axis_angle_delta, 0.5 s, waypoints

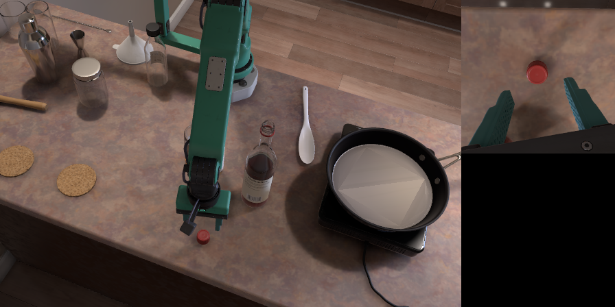R 520 125 992, 0 0 -100, 24 -97 0, 58. Camera 982 306 1969, -56 -16 -81, -35 94 6

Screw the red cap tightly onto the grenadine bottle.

position: -0.1 0.1 -2.2; rotation: -0.20 0.90 0.38 0.2; gripper: 5.5
